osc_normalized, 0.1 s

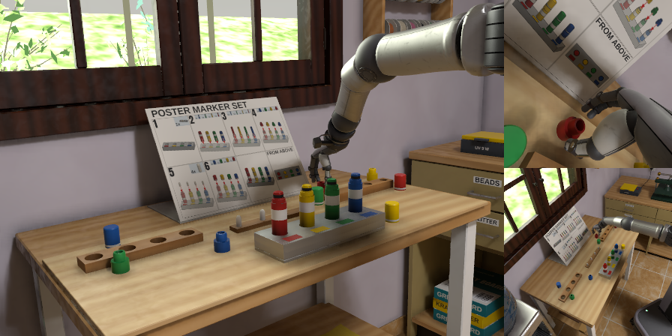R 278 -746 49, 0 0 -100, 41 -91 0, 43, tips 13 12 104, 20 68 105, 5 68 105, -8 34 55. Base. Camera 444 533 365, 2 -98 -21, -100 -1 -4

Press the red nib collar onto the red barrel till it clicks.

[-0.005, -0.001, -0.016, 0.000, 0.000, 0.000, -0.09, 0.000, 0.000, 0.000, 0.000, 0.000, 0.000, 0.000, 0.000, 0.000, 0.000, 0.000, 0.000, 0.000, 0.000, 0.000]
